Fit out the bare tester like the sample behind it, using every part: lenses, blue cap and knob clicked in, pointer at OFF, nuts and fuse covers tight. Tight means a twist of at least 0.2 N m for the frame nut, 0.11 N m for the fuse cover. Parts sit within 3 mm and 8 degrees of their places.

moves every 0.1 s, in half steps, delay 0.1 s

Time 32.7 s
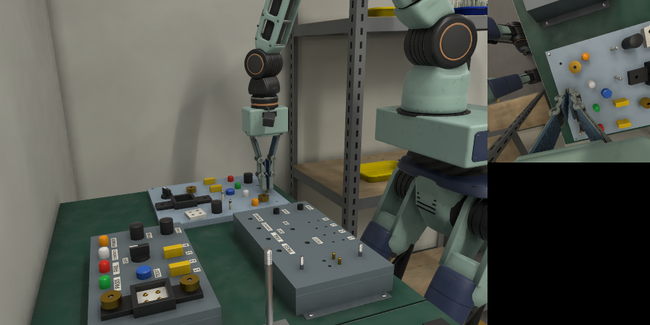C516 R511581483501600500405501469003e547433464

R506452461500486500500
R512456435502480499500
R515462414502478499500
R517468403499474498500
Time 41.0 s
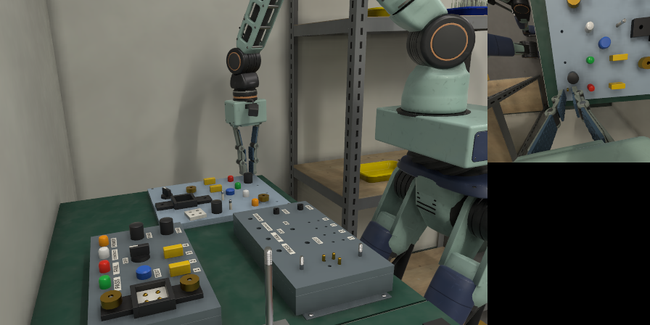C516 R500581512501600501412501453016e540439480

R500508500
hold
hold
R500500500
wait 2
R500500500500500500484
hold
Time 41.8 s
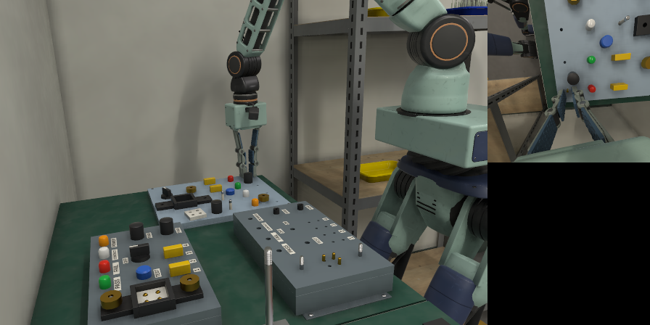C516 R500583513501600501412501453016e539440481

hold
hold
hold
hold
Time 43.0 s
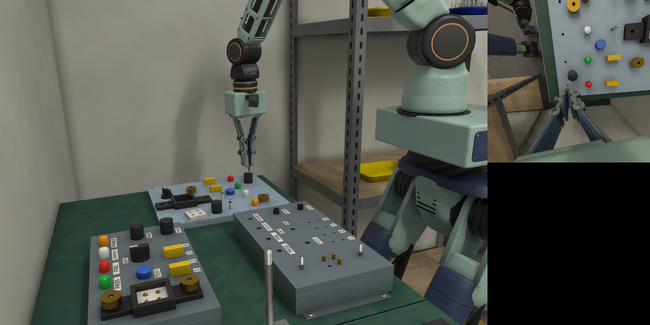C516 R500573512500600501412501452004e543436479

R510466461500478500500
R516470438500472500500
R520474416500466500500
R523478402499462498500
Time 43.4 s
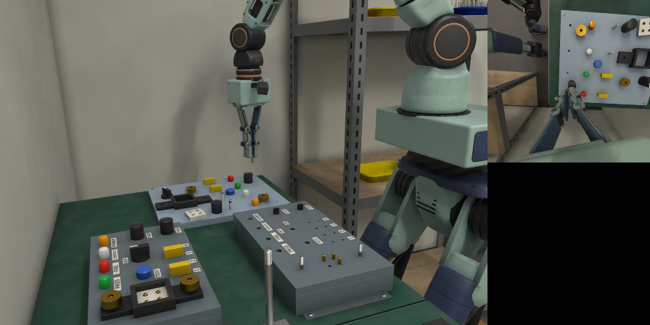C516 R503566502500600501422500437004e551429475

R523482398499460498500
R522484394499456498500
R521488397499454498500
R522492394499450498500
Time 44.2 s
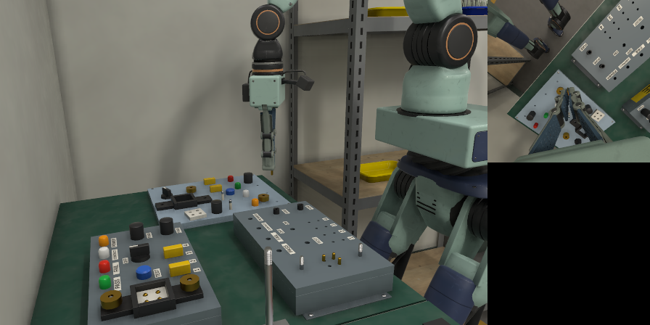C516 R513561456499600502482501402004e566421461

R525498395500446500500
R525498395498446501500
R522500399497446499500
R521500397499446498500e502508462
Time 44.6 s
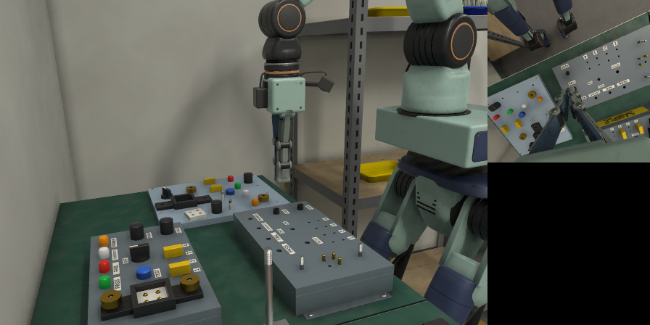C516 R519561434499600501523501403004e569421455

R521502397499450498500
R523502396498450501500
R523504398498452501500
R523504398497456499500
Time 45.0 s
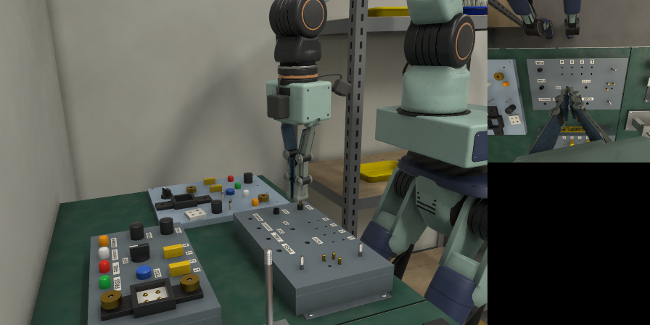C516 R524561411499600501558502418004e569424446

R523510398497458499500
R521516403498462501500
R519520413498464501500
R515522431500468500500
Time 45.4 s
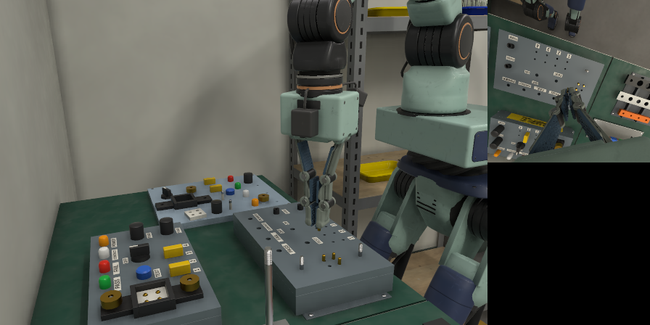C516 R529564390499600501580501440004e567429437

R510524455498476501500
R504524477498482501500
R501522491
R499518498
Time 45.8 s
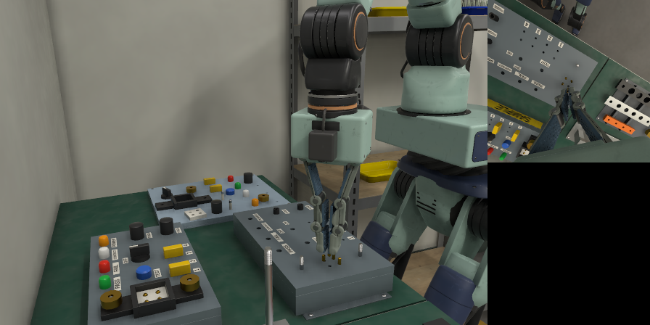C516 R530569381499600500589501455004e564434430

R503514501
R501508502
hold
hold
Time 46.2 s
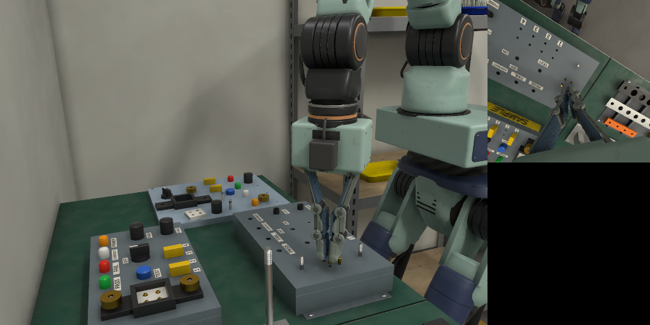C516 R530572382499600500589501455004e563435429

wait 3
R502502499
hold
R500504500
R500506500
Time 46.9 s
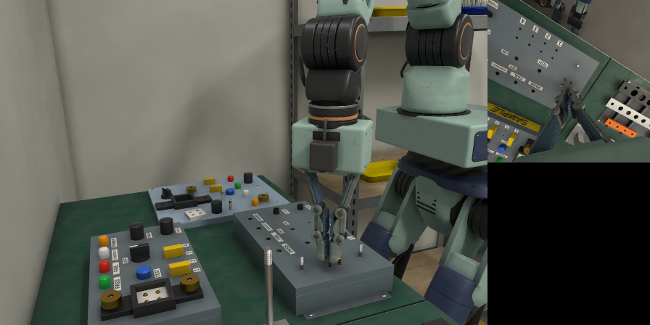C516 R531572381499600500589501455004e563435429

R500508500
R500508500
hold
hold
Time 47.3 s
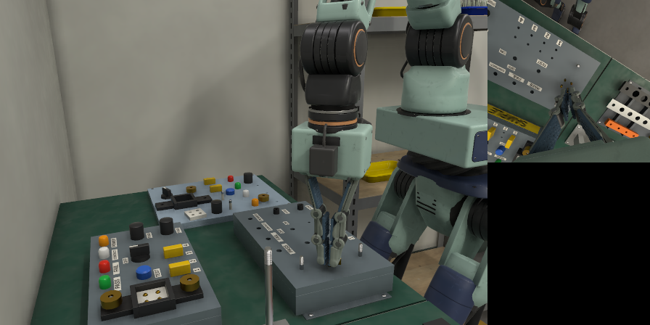C516 R531573381499600500589501455004e562436428

hold
R500508500
R500516500
hold
hold
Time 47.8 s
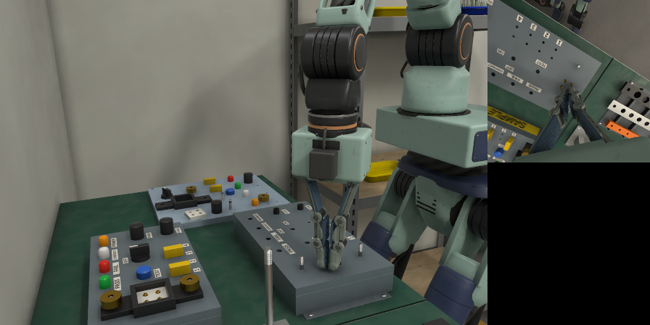C516 R531575381499600500589501455004e561437427

R500502500
hold
R500502500500500500514
R500502500500500500505
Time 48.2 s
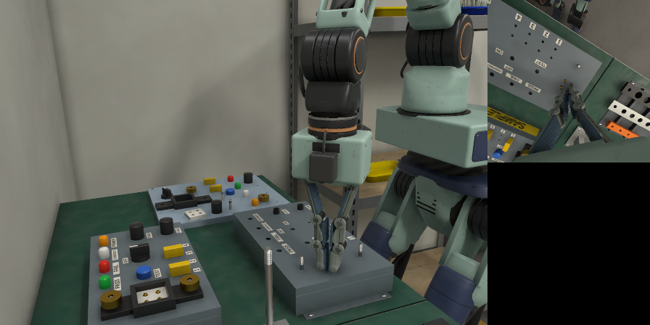C516 R531575381499600500589501455004e561437427

hold
hold
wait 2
R500492500
R498480501
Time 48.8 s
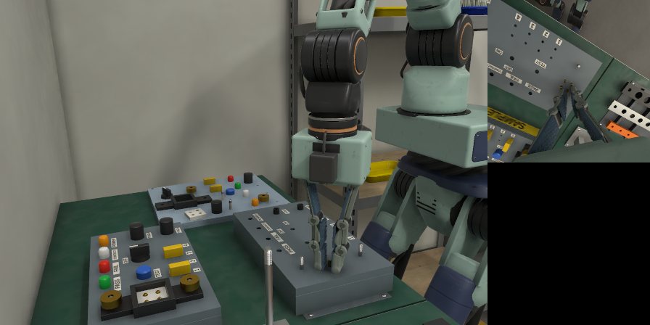C516 R531576381499600500589501455011e561437427

R500466500
R499456503
R490460513500502500500
R478468526500508500540
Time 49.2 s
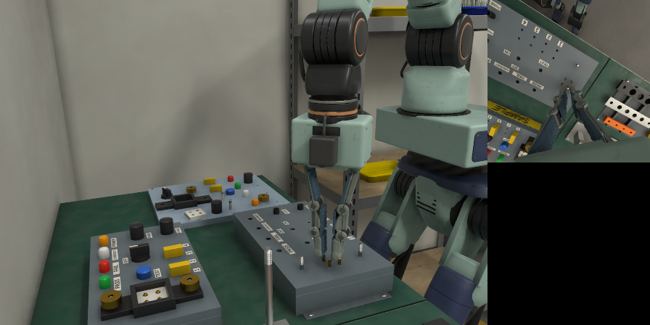C516 R530569382499600500589501455011e564434430

R464474545500512500500
R450478559500512500500
R442484569499514498500
R435492578501516497500
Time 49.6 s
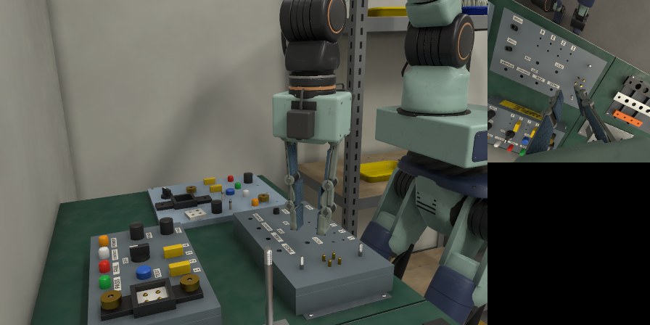C516 R523563390498600500586501448035e564430437

R434498583502516499500
R433502581501518502500
R432502582501520502500
R431502580500520500500
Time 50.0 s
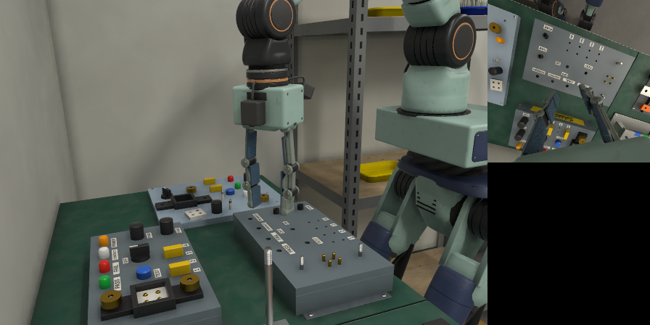C516 R509562408499600500578501438051e558430445

R432504577500518500500
R429510580500520500500
R432512582501520502500
R435514580501518502500
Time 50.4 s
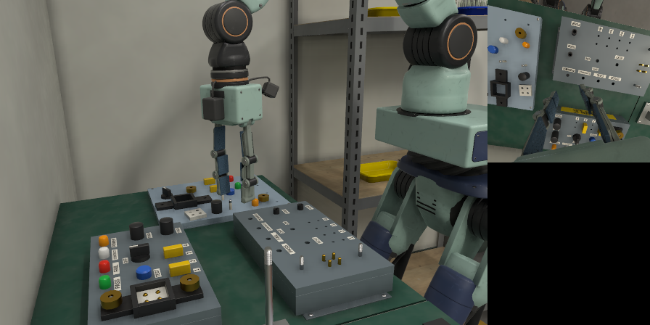C516 R494563425500600500568500427051e551432451

R439518574500518500500
R437524573502518499500
R444528564501518502500
R457528550501516502500
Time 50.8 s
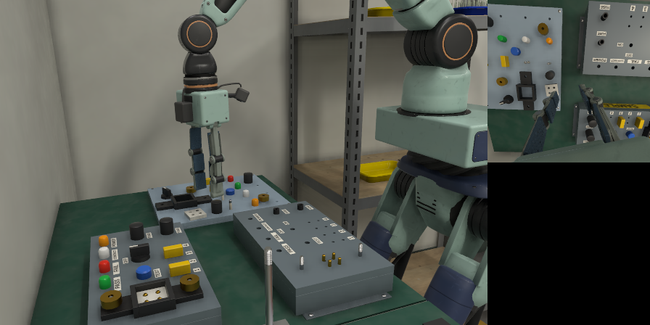C516 R480567442500600500558500418051e542438457

R472526533501514502500
R482524520501514502500
R493520509501512502500
R498516505500508500500
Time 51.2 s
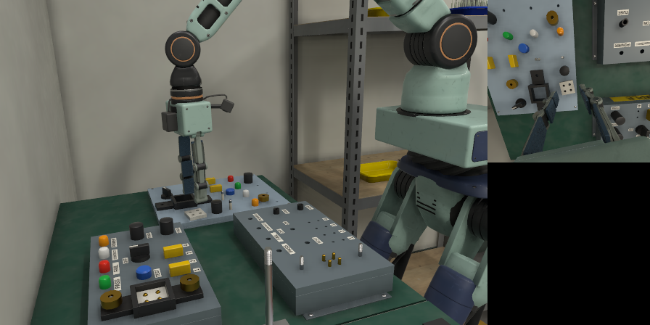C516 R473573450500600500548501412051e537444459

R500512500500504500500
R499508498
hold
hold
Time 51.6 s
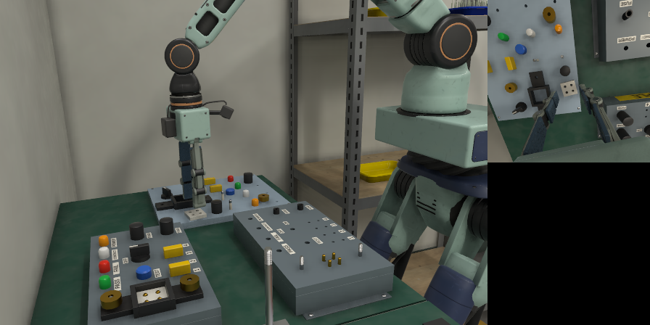C516 R473575450500600501544501410051e535445459

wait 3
R500504500
R500510500
R500516500
R500520500
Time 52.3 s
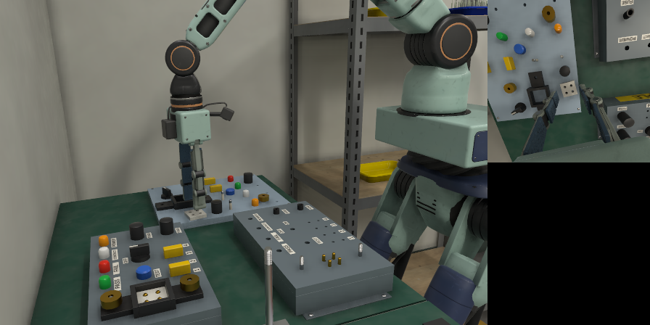C516 R473576450499600501544501410051e535446459

R502520499
R502518499
R500516500
R500512500
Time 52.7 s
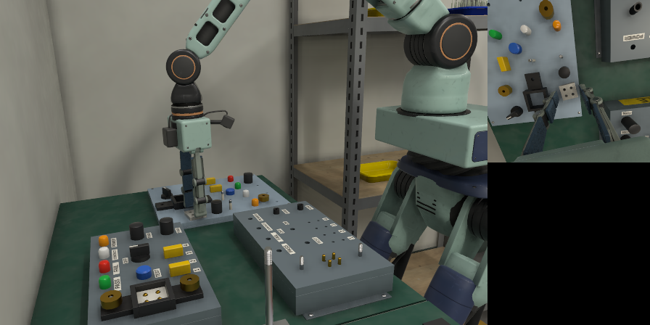C516 R473580450499600501544501410051e533448459

R500506500
hold
hold
hold
hold
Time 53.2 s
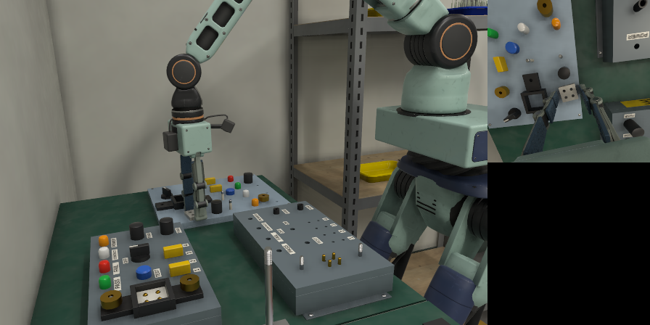C516 R473582450499600501544501410051e532449458

R500500500500500500460
R500500500500500500460
R500500500500500500460
R500500500500500500461
hold
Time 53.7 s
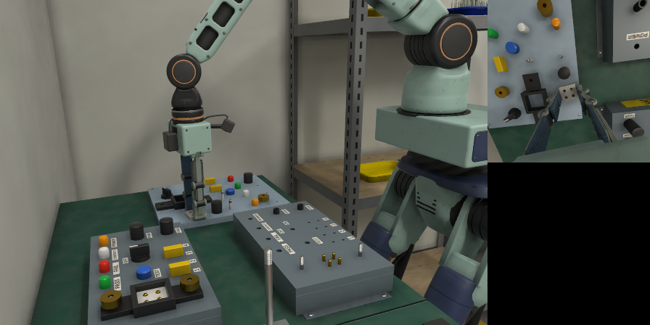C516 R473582450499600501544501410037e532449458

hold
hold
hold
R500490500
R500478500
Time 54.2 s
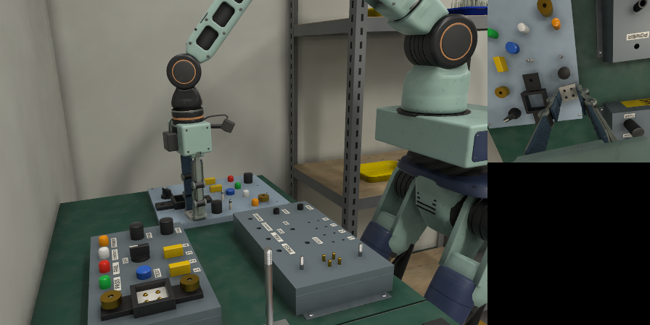C516 R473582450499600501544501410036e532449458

R500460500
R503450497
R513450484
R527454465500502500500
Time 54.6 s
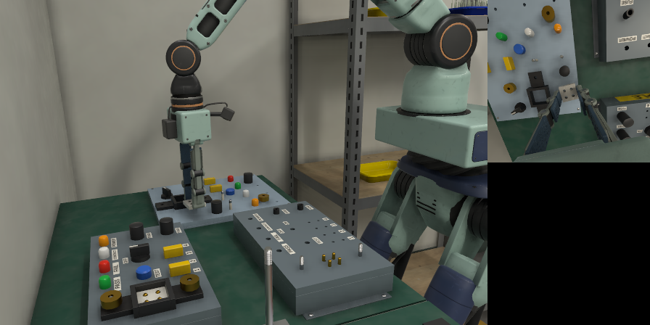C516 R473574450499600500544501410036e536445459

R545462445500504500500
R562468430
R572476421502504499500
R575480420501504497500
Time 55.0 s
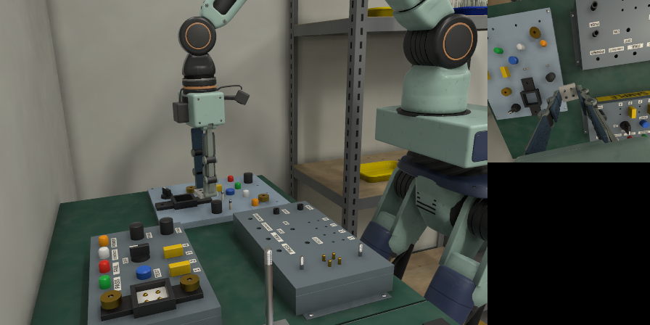C516 R482566439499600500543501410036e545437454

R578484421499504498500
R578488421499504498500
R577494424499504498500
R577498424499506498500
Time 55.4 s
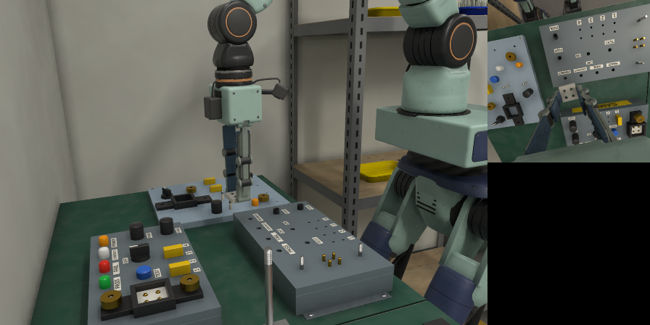C516 R499562421499600501540501408036e556431447

R576500422
R573504419500504500500
R571510420500504500500
R571512420499504498500
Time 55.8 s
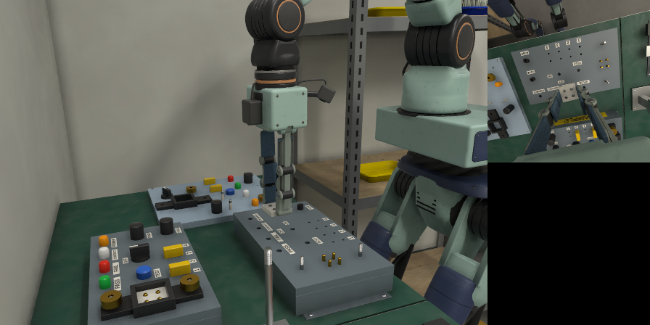C516 R515562404499600501536501407036e564429440

R565516431499504498500
R552518442497504499500
R537518459498504501500
R524518473
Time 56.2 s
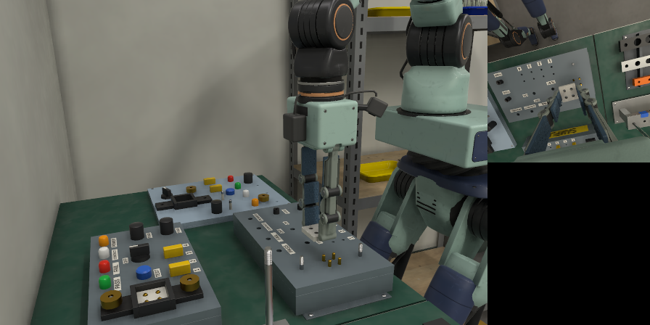C516 R529566389499600501533501406036e569430432

R514520486499502498500
R505518496
R500512500
R500508500
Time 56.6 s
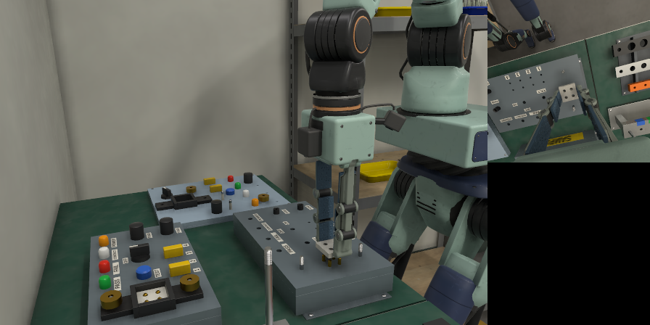C516 R533570385500600501532501405036e569432428

hold
hold
hold
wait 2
R497502499501502502500
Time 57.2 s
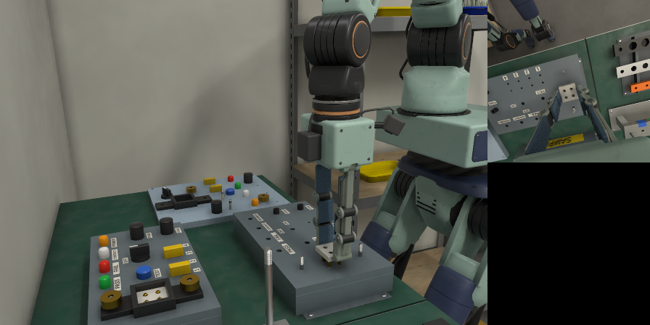C516 R533571385500600501532501405036e569433428

hold
R500506500
R501508502
R500508500
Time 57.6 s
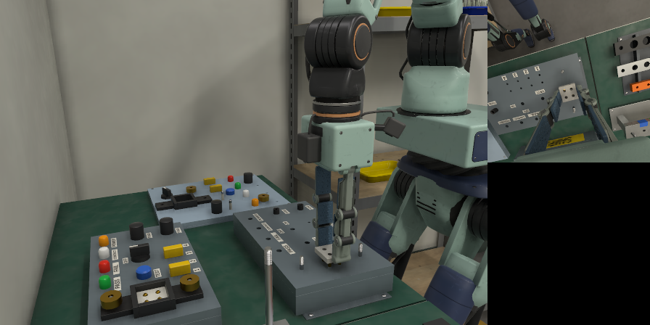C516 R532572385499600501531501405036e569433427

R499508498
Re502504495
hold
hold
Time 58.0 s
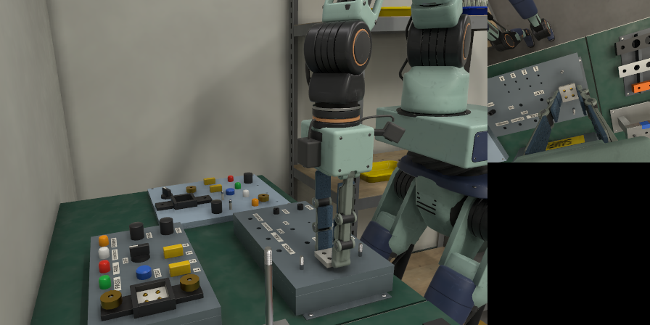C516 R532573385499600501531501405036e568434426

hold
hold
R498504501
R498508501
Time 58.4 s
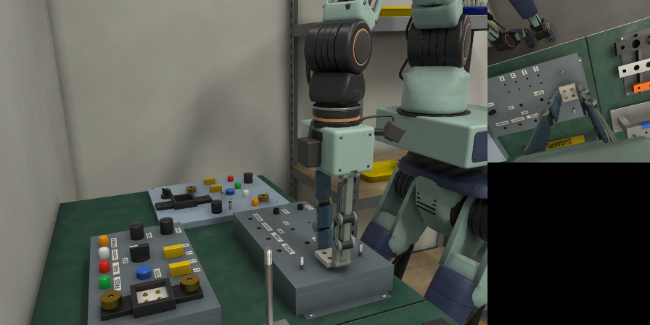C516 R532573385499600501531501405036e569434426

R500508500
hold
hold
hold
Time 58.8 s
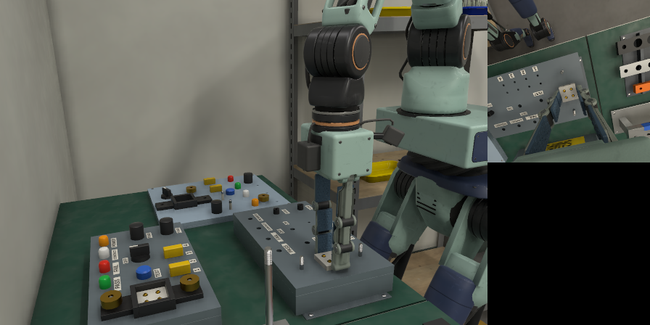C516 R532574385499600501531501405036e568435425

hold
hold
R501502502
hold
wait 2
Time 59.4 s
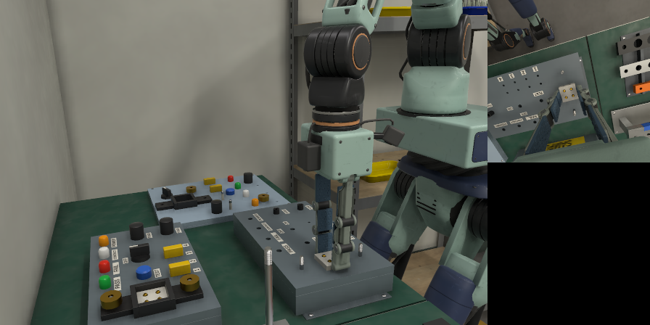C516 R532574385499600501531501405036e568435425

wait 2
R502502499500500500514
R502502499500500500508
R500500500
hold
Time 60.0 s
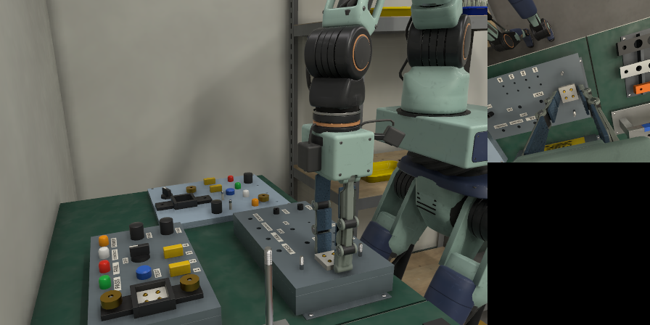C516 R532575385499600501531501405044e568435425

hold
hold
R500492500
R500480500
R500468500
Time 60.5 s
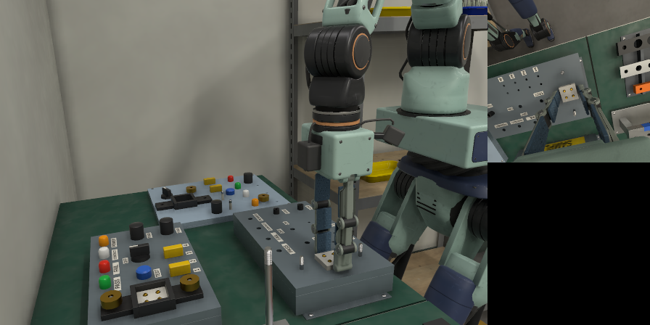C516 R532574385499600501531501405044e568434426

R496460501
R484462515
R470470534500500500521
R454476553
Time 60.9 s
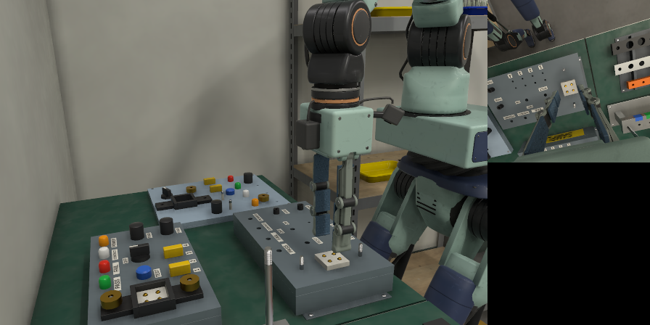C516 R531566386499600501531501405044e571431430

R442480564
R437486573
R436490576
R435494578
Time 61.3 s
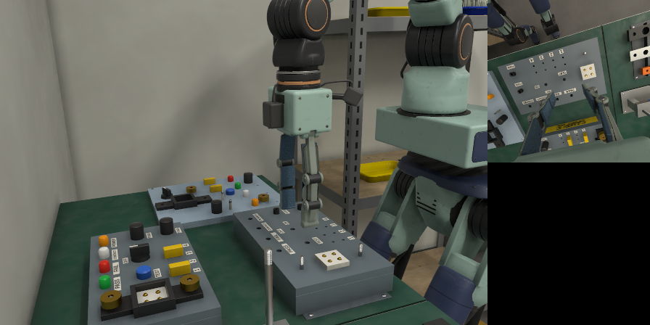C516 R519562400499600500531501405065e567428438

R433498581
R433504581
R431506580
R432508582
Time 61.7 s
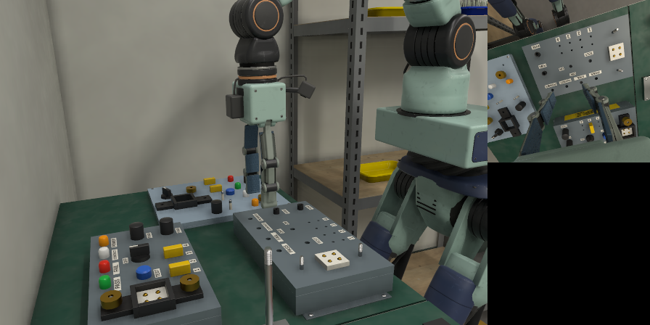C516 R505561417499600500531500405065e560429445

R432508583
R432510583
R432512583
R430514584
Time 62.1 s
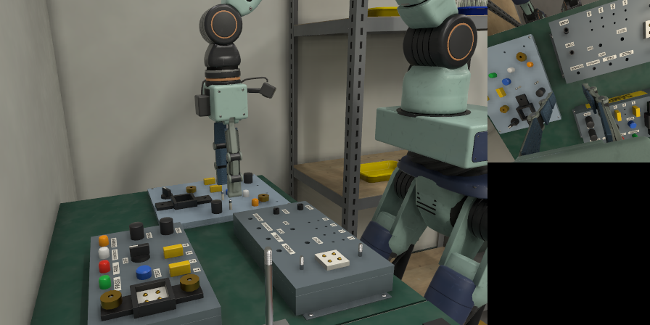C516 R490563435500600500531501405065e551433452

R433514581
R433518579
R437522573
R446526565
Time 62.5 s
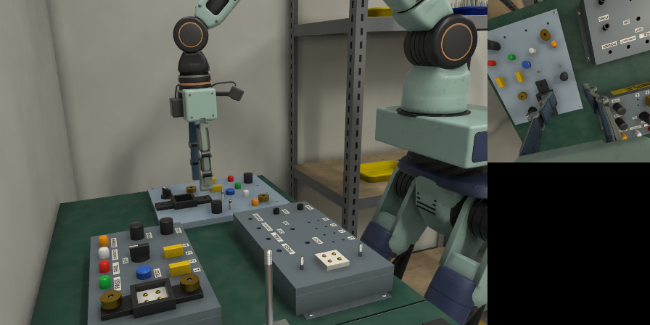C516 R477566451500600500531500405065e541439460

R456526552
R467524537501498502500
R479522523
R488518513
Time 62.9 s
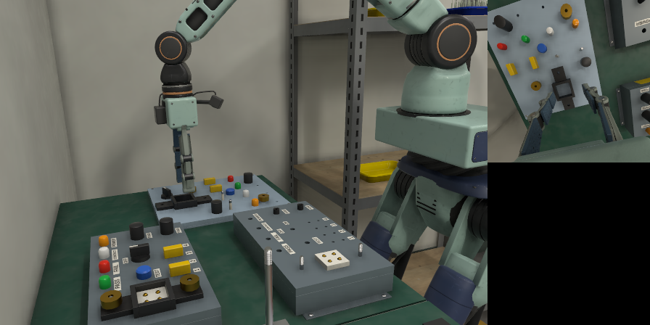C516 R465572465500600500531500405065e533447466

R493514509
R498510505
R501506502
hold
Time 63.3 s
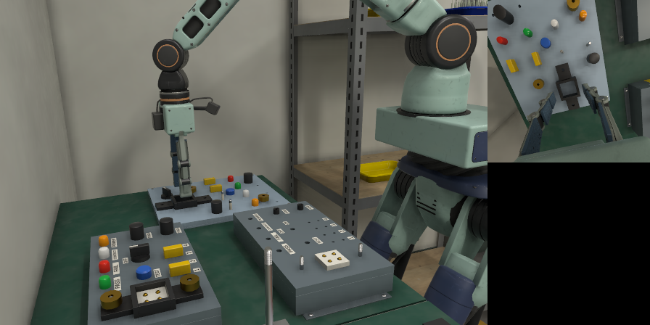C516 R464575467499600501532501405065e531450467

hold
hold
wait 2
R500506500
R500510500
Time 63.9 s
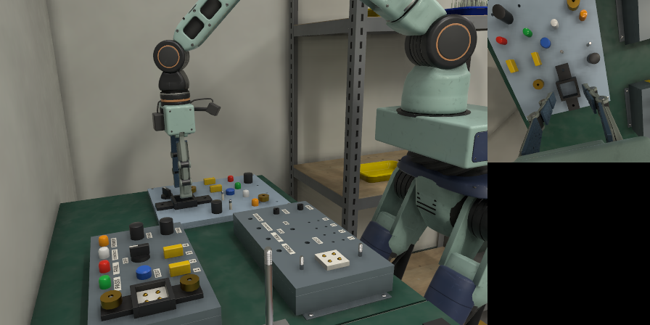C516 R464575467499600501532501405065e531449467

R500514500
R500516500
R500518500
R500518500
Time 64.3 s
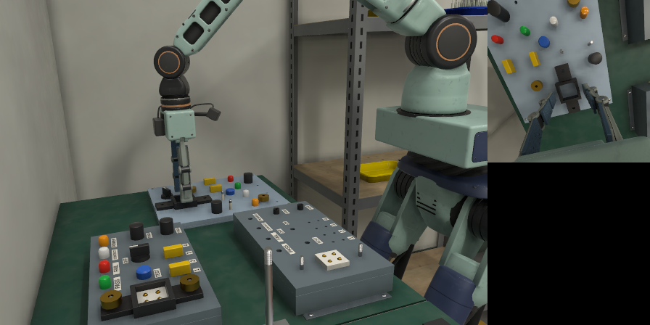C516 R464579467499600501532501405065e530451467

R500516500
R500512500
hold
hold
